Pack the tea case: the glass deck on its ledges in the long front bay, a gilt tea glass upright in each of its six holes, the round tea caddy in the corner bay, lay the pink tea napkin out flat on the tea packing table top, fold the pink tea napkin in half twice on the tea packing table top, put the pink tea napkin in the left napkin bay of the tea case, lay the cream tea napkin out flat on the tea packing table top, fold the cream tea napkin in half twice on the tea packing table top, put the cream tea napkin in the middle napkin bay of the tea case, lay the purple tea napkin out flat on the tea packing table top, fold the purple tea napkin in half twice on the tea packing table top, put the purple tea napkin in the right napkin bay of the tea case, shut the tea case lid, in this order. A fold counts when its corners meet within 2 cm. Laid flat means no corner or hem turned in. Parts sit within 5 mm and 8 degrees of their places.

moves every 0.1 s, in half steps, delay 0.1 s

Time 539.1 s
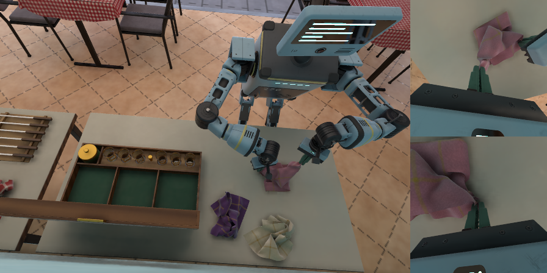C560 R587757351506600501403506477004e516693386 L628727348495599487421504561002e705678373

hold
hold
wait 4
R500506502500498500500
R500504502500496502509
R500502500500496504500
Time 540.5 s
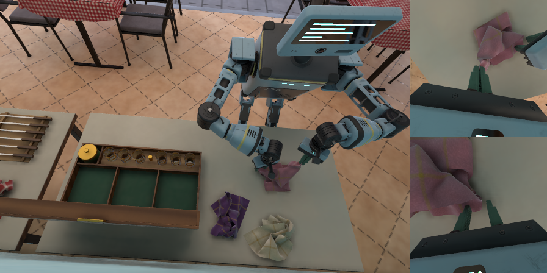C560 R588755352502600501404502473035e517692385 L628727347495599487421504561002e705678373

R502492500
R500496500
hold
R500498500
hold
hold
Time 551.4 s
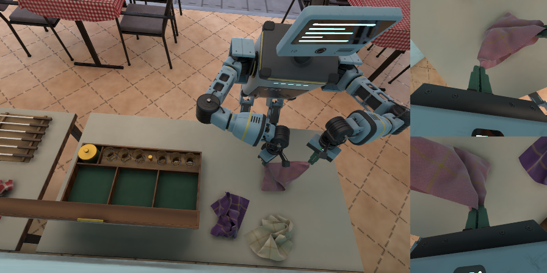C560 R587735350500599489419493441002e516680386 L632716343496598481434511574002e708673375

R500500500500500500500
hold
hold
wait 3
R498496498500498500500 L502496498500502500500
R497488494498494502500 L503492494498506498500
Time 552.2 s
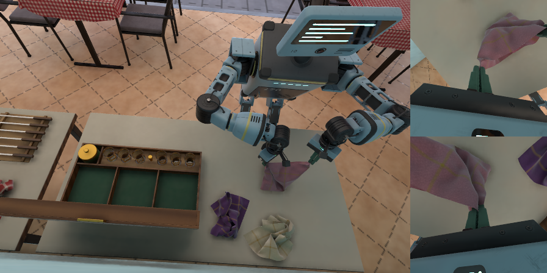C560 R587735350500599489419493441002e516680386 L632715343496598481434511574002e708673375

R497476488494490503500 L505486490496508498500
R499466484492486505500 L505480486494512497500
R496458480492484505500 L506472481494514497500
R496454476492482505500 L508468477494516495500
R494452474490480505500 L510468475492518495500
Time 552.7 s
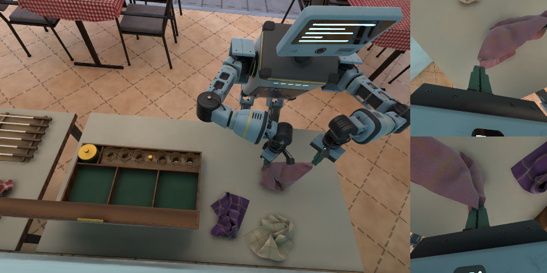C560 R586726346498599484427487433002e517675386 L634710340496597477442516580002e708670375

R496452476491480507500 L508470477492518495500
R496452478491480507500e506470499 L510470477492516495500e504480506
R498452478491480507500e506466503 L510468477492518495500e503476506
R496452476490480505500 L508468477492518495500
R494454476490480505500 L508470479492516495500
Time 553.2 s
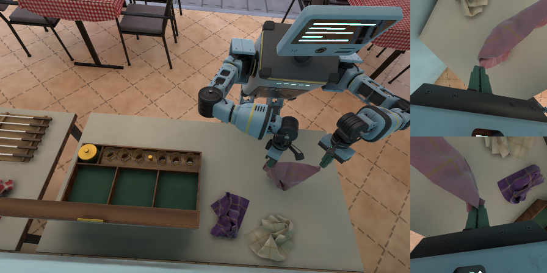C560 R585713339497597474442477422002e518667386 L636701333497596471457525587002e709665376

R494454476490480505500 L506466479492516497500
R498456478491480507500 L506468479492518497500
R498454476491480507500 L508468477492518495500
R498454476492480505500 L510468477492518495500
R496452474490480505500 L510468477492516495500
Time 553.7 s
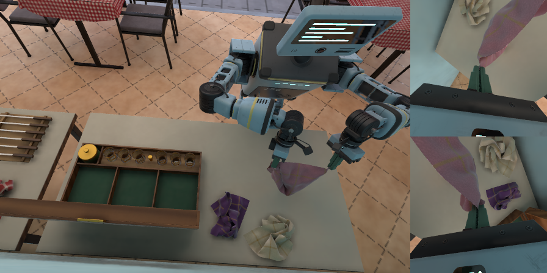C560 R584701333497594466459468415002e519662387 L638692327496593464473534590002e709661377

R496452476490480505500 L510468477492516495500
R496452478491480507500 L508466477492518495500
R496452478491480507500e506474505 L508468479492518495500
R496452478490480505500 L508468477492516495500
R496452476490480505500 L508468477492516497500
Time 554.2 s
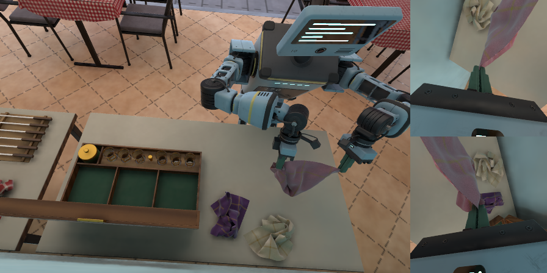C560 R583687326500591458478459412002e520657388 L641683321494590458490541590002e709659378

R496458478490482505500 L506470479492516497500
R496464480492486505500 L507476483494514497500
R497474486494490503500 L505484488496510496500
R499484492496494502500 L501490494
R498494496 L500496496498502500500
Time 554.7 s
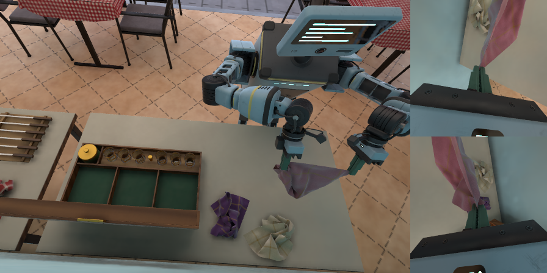C560 R582678321503588452492452413002e521654389 L643677317491588454502546589002e709657379

hold
L502500500
R500500500
hold
hold
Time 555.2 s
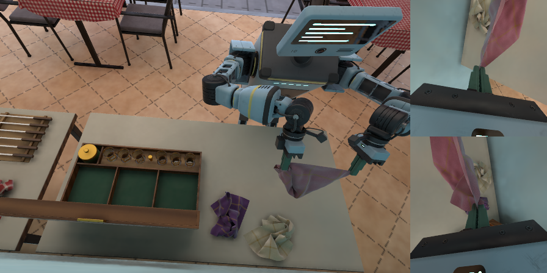C560 R582677321503587451492452413002e521654389 L643676317491588453502547588002e710657379

hold
R500500500500498500500
hold
hold
hold
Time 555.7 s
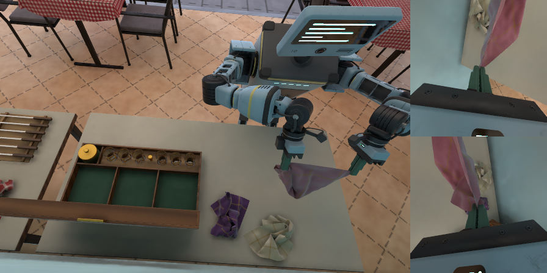C560 R582677321503587452493452413002e521654389 L643676317491588453502547588002e710657379

hold
hold
hold
R500500500500500500514
R500500500500500500506
R500500500500500500497
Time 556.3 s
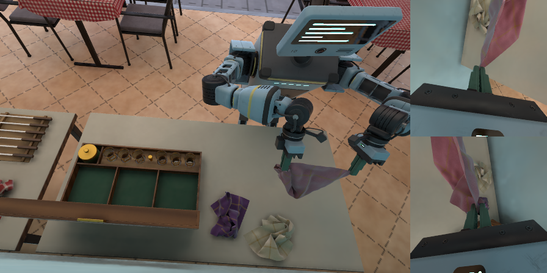C560 R582677321503587452493452413016e521654389 L643676317491588453502547588002e710657379

R500500500500500500492
R500500500500500500495
hold
hold
hold
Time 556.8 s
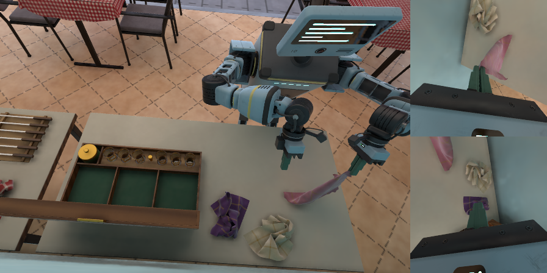C560 R582677321503587452493452413000e521654389 L643677317491588453502547588002e710657379

hold
hold
hold
hold
hold
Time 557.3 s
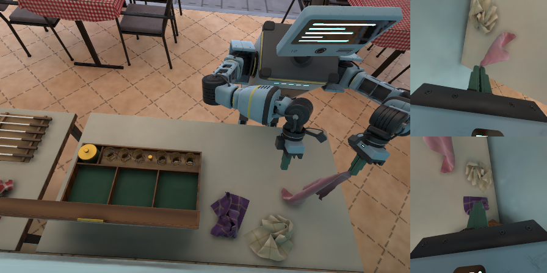C560 R582677321503587452493452413000e521654389 L643676317491588453502547588002e710657379

hold
hold
hold
hold
hold
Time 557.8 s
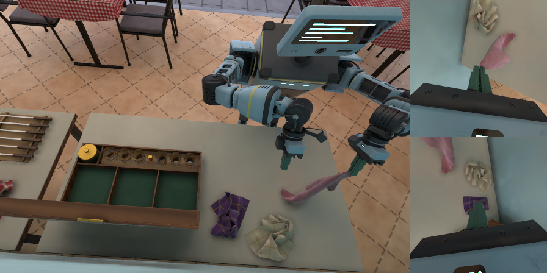C560 R582677321503587452493452413000e521654389 L643676317491588453502547588002e710657379

hold
hold
hold
hold
hold
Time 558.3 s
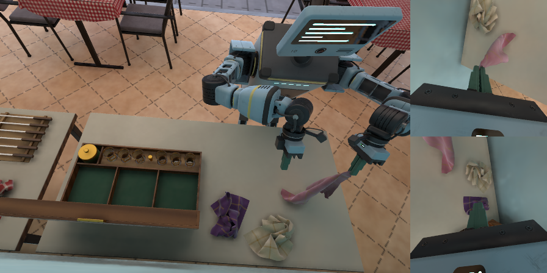C560 R582677321503587452493452413000e521654389 L643676317491588453502547588002e710657379

hold
hold
hold
hold
hold
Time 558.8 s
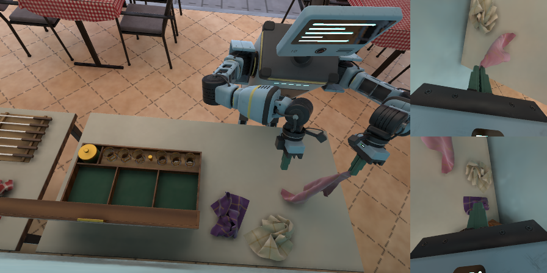C560 R582677321503587452493452413000e521654389 L643676317491588453502547588002e710657379

hold
hold
hold
hold
hold
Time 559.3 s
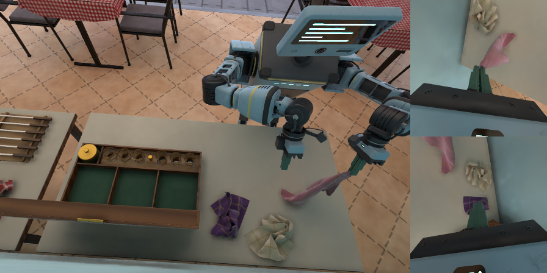C560 R582677321503587452493452413000e521654389 L643676317491588453502547588002e710657379

hold
hold
hold
hold
hold
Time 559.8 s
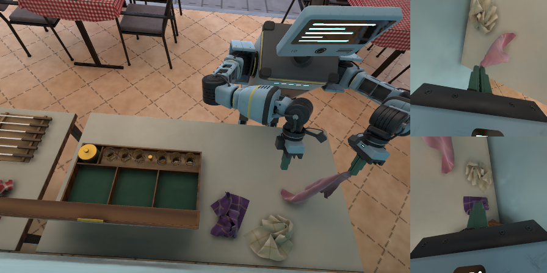C560 R582677321503587452493452413000e521654389 L643676317491588453502547588002e710657379

hold
hold
hold
hold
hold
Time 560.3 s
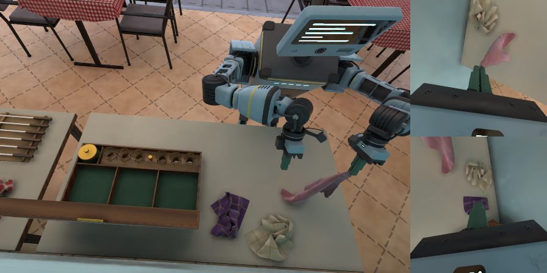C560 R582677321503587452493452413000e521654389 L643676317491588453502547588002e710657379

hold
hold
hold
hold
hold
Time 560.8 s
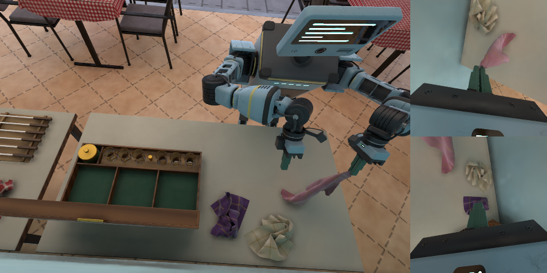C560 R582677321503587452493452413000e521654389 L643676317491588453502547588002e710657379

hold
R500502500500502498500 L500500500500498500500
R500504502500502498514 L500496500502494502500
R503506506498504496506 L498492502503486506500e496490502
R503510510496506494500 L496490502503480510500e494486503
R505514512495506492494 L496490504503474512500
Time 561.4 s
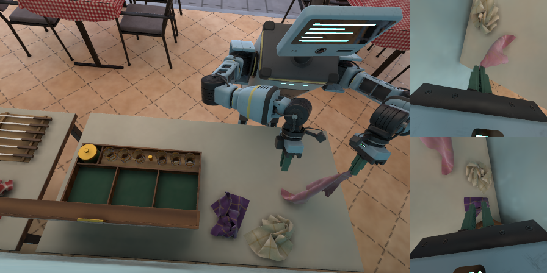C560 R582678322504587450489451413007e520655389 L643675317492588454494546589002e709656379

R505516514495508490507 L496488504503470512500
R503514514495508490500 L496488504503470512500
R505514514495508490500 L498486504503470514500
R505516512495508490500 L498486504503470514500
R507516511495508490505 L498488504503470514500
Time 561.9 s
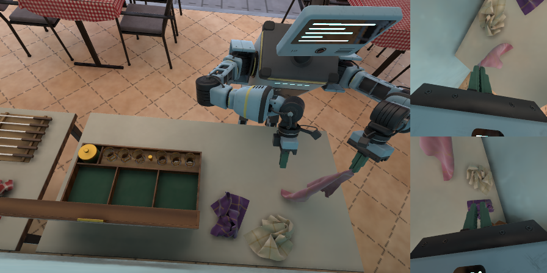C560 R583683326508583445478448417008e515659391 L642672318494589455462540583002e707654379

R505518514495508490500 L496488504505470514500
R503518512495508490503e485506507 L496486504505470514500
R505518512495508490500 L496486504503470514500
R507516511493508491500 L498486504503470512500
R505518512495508490500 L498486502503470512500
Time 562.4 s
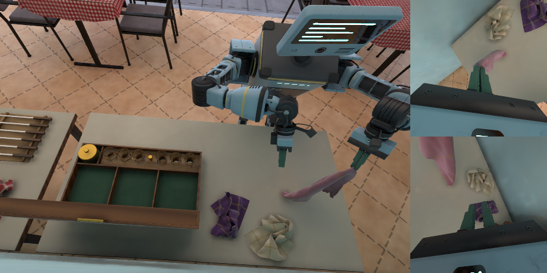C560 R585687329511580441468447422016e511660392 L641669319495590456438531572002e705652379

R505516512495508490505 L496486502503470514500
R505516514495508490500 L496488502503470514500e492490503
R505516512495508492503 L498488502503468512500e490486505
R505514512495508492500 L498488504503468512500
R505514512493508491500 L496486504501470512500
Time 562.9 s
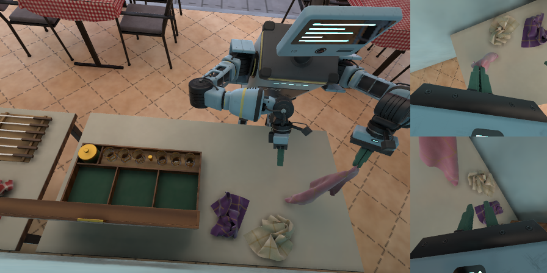C560 R586692332513576436456446428024e508665393 L641665320497591458414520548002e701649379

R505514512493508491500 L496488502501470512500
R505516514495508490505 L496488502501470512500
R505516512495508490500 L496486502503470512500
R505516512495508490503 L498486502503468512500
R503516512495508492500 L498486504501468512500
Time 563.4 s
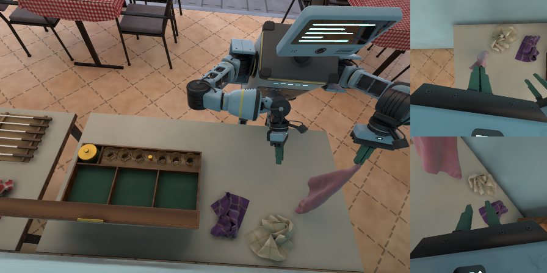C560 R588696336514571431446447435032e506668393 L640661320499591459403508521002e698647380

R503518512495510492500 L498488504501470512500
R505516514495510490500e498506500 L498488502503470512500
R507514513495508490505 L498488502503470512500
R507516513493508491500 L498488502501470512500
R509518511495508490500 L498492502501470512500
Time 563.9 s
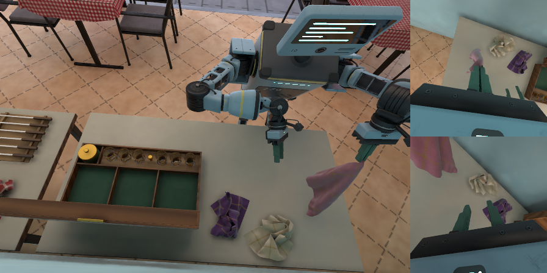C560 R589700339514566426437449442037e506670393 L639658321500592460400498495002e696645380

R511512509495506490500 L498494502501470512500e494490504
R511512511497506488500 L498496502501468512500
R511512509497504488500 L500498500501468512500
R513512507497504488500 L500498500501468510500
R513514507497504488500 L500500500501470510500
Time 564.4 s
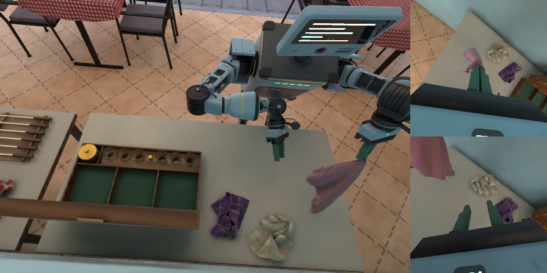C560 R592704342517562423428455448037e506676392 L639657322502592461408487463002e694644380

R515514507497504488500 L500500500499470512500
R515512507497504488500 L500502500499468512500
R515512507497506486500 L502502500501468510500
R514512505497506486500 L500500500501470510500
R515512507499504488500e506510496 L498498500501470512500
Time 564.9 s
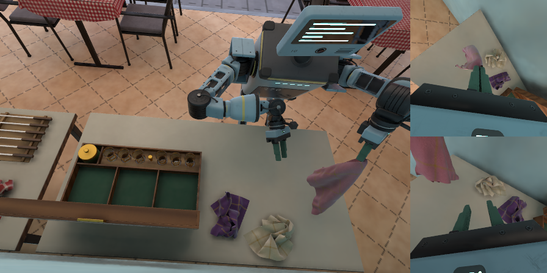C560 R596708343520557420420463453037e508681390 L639657322504593462425478438002e693644380

R517512507499504488500 L498500500501468512500
R517512507497504488500 L500500500501468510500
R515514507497504488500 L500500500501470510500
R513512507497504488500 L500498500499470510500e498494504
R513512507497504488500 L502500500499468510500
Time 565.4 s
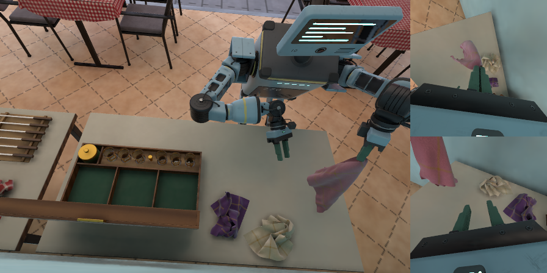C560 R601711345523553418415471457037e510686389 L639657322505593464449471419002e692643380

R515512507497504488500 L502500500499468510500
R514512505497504486500 L500500500499468510500
R514512505497506486500 L500500500499470510500
R513512507497506488500 L500500500499470510500
R515512507497504488500 L500500500499468510500
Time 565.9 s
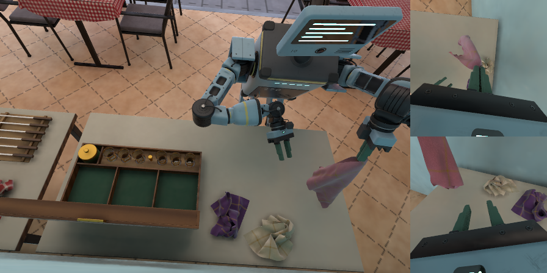C560 R604714347525548416410481462037e513692388 L640657322507593465478467408002e691643380

R515512507497504488500 L500500500499468510500
R515514507499504488500e512520497 L498500500499470510500
R515512507499504486500e512518497 L500500500499468510500
R515512507497504486500 L500500500499468510500
R515512507497504488500 L500500500499468508500e494492504
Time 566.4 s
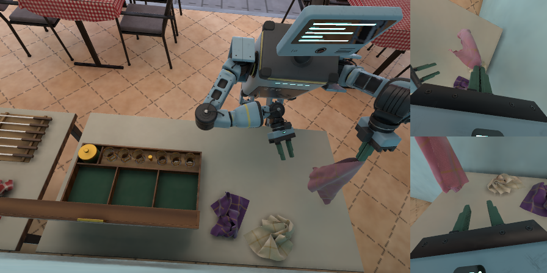C560 R609718349528543414406492466037e516698387 L639657322508594466510465407002e689643380

R515512507497504488500 L500498500499470508500
R513512507497504490500 L500498502499472508500
R512512505497504490500 L500500502499476508500
R508508503 L502500500501484506500
R504506502500502496500 L502500500500490504500
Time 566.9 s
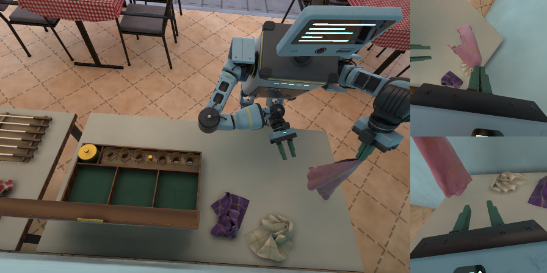C560 R612721350528538412405499469037e519704387 L639657323509594467534466412002e689642380

L500500500
L500500500500498500500
R500500500
hold
hold
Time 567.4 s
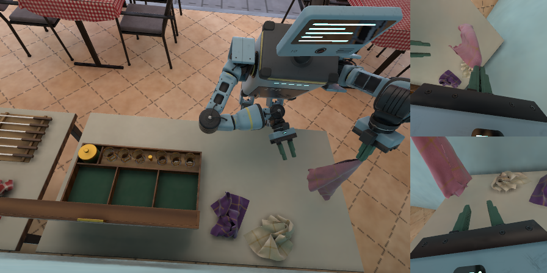C560 R612721350528538412405500469037e520705387 L639657323510594468536466413002e688642380

hold
hold
hold
hold
hold
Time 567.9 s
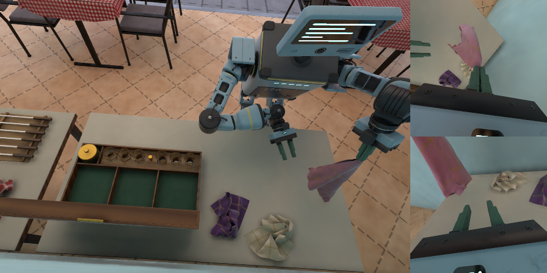C560 R612721350528538412405500469037e520705387 L639657323510594467536466413002e688642380

hold
hold
hold
hold
hold
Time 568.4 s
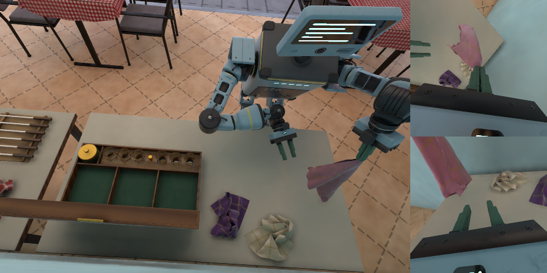C560 R612721350528538412405500469037e520705387 L639657323510594467536466413002e688642380

hold
hold
hold
hold
hold
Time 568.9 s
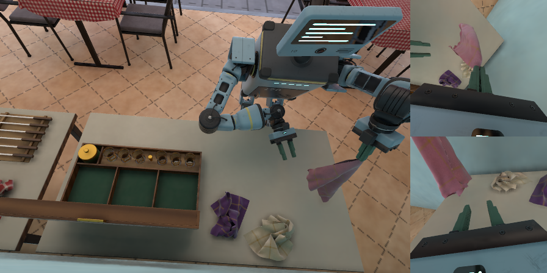C560 R612721350528538412405500469037e520705387 L639657323510594467536466413002e688642380

hold
R502498498500502500500
R506498496500504500500
R511494493500508500500
R515492491500510500500
R521488490500512500500e546494480
R525484488500516500503e554490477
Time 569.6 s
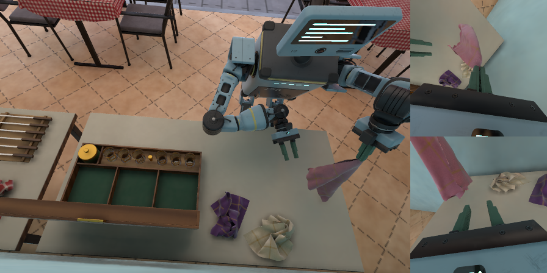C560 R615720349523538410403500476037e527705383 L639657323510594468536466413002e688642380

R525482488500516500500 L500500500
R523484488500516500496
R523486486500516500500
R523486486500516500500
R523486488500516500500
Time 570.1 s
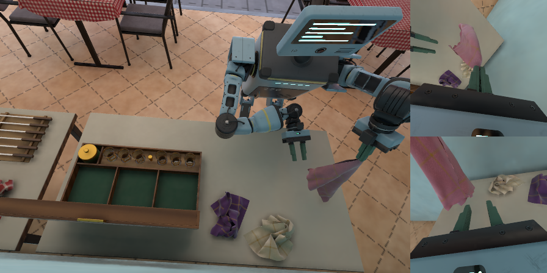C560 R621716345510538408401500489035e540703380 L639657323510594468536466413002e688642380

R523486488500516500500
R523486488500516500500
R521488486500516500500
R515494483500512500503
R510500479498506500500e514490497
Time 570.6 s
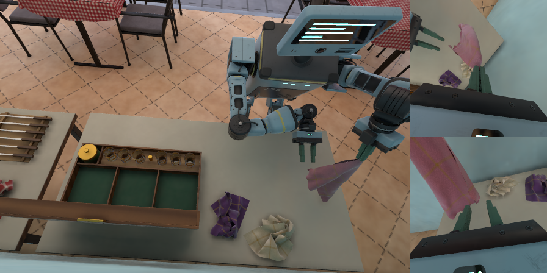C560 R627712342496538408400500505035e554702378 L639657323510594468536466413002e688642380

R504504476498502500496
R502508472
R500510472
R500512472
R498512474
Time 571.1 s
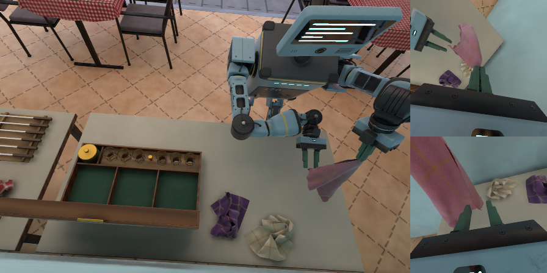C560 R629714334493538408400500508034e555702378 L639657323510594467536466413002e688642380

R498510480
R499506486
R499504492
R500502496
hold
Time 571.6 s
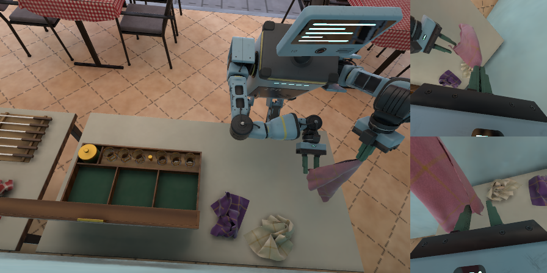C560 R628716330493538408400500507034e554702378 L639657323510594467536466413002e688642380

hold
hold
R500500500500500500486
hold
hold
hold
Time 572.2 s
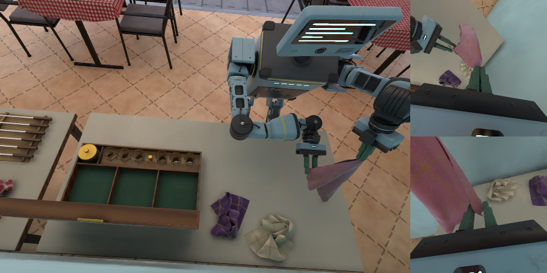C560 R628716330493538408400500507020e554703378 L639657323510594467536466413002e688642380

R500500500500500500489
hold
R500500500500500500497
hold
R500500500500500500507
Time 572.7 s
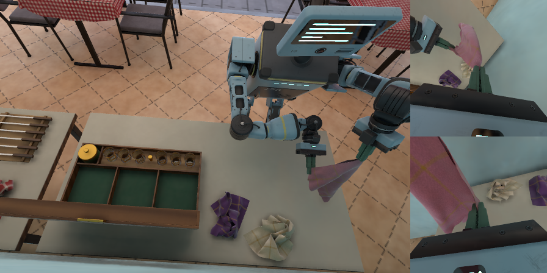C560 R628716330493538408400500507002e554703378 L639657323510594467536466413002e688642380

hold
R500500500500500500492
hold
hold
hold
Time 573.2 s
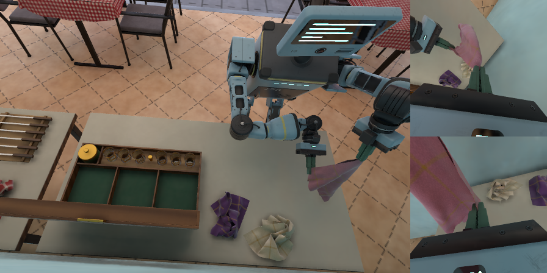C560 R628716330493538408400500507002e554703378 L639657323510594467536466413002e688642380

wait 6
R498498500502500502500 L500500500500504500500
R496498498502498504500 L500500498500508498500
R490496499503496506500 L502500498502514496500
R486496497505496508500 L504502498501522494500
R484494497507496509500 L506502497501528492500
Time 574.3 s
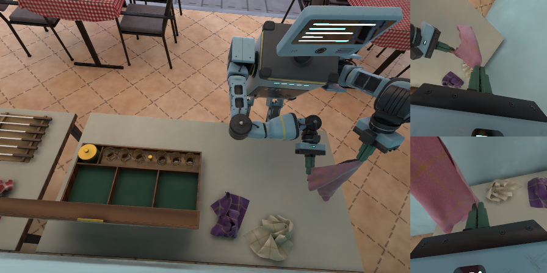C560 R626715329494540408400496505002e552701378 L640657322509594467525466409002e689643380

R482492498509494513500e484480497 L506502497501530490500
R480490498507494513500e482478498 L506502497501532490500
R480488498507492513500e480478498 L504504496501534490500
R482490496507492513500 L504504496501532490500
R482488496509494511500 L504502496501532490500
